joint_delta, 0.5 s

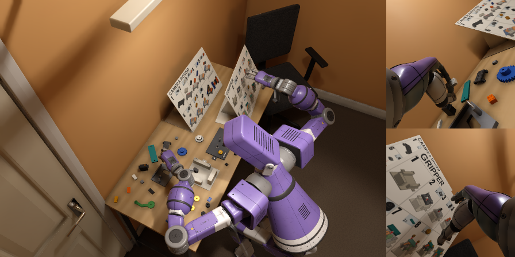R joints 17 76 58 131 64 -68 9, 482 -401 238, 56 -30 -77, 82 29 49, 96, tips 15 -12 123, 21 106 124, 4 106 125, -13 107 122. L joints 120 77 -90 135 10 -52 70, 569 230 93, 64 5 -77, -75 27 -60, 4, tips 17 -33 106, 18 -59 108, 6 -45 63, -10 -43 56. Torso joints 268. Base. Camera -120 692 1495, 41 -41 -82, -72 -69 -2

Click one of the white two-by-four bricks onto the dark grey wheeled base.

R500501500500499499501500t500500500i500500500m500500500r500500500 L500501500500499501501496t500498499i501505498m500500501r500500499 B504500494
